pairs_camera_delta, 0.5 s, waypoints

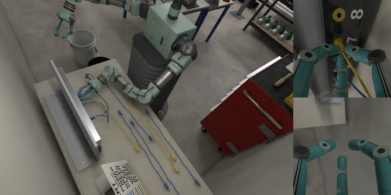R -504 -364 990, -48 83 29, -83 -33 -44, 26, tips 0 -21 147, 18 11 147, -18 11 146. L -399 -1 1042, -71 68 -19, -31 -7 95, 8, tips 0 13 147, 11 -7 146, -9 -5 146. Base. Camera 1018, 20 -53 -83

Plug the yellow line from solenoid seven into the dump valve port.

R: position x=+0 y=+0 z=+0 grip=+1 thumb thumb_x=+0 thumb_y=+0 thumb_z=+0 index index_x=+0 index_y=+0 index_z=+0 middle middle_x=-1 middle_y=+0 middle_z=+0 | L: position x=+54 y=-44 z=+20 rotation rx=+0.5 ry=+4.8 rz=+3.1 grip=+19 thumb thumb_x=+0 thumb_y=+8 thumb_z=-1 index index_x=+7 index_y=-4 index_z=+0 middle middle_x=-9 middle_y=-6 middle_z=+0 | base forward=+0 left=+0 turn_left=+0.0
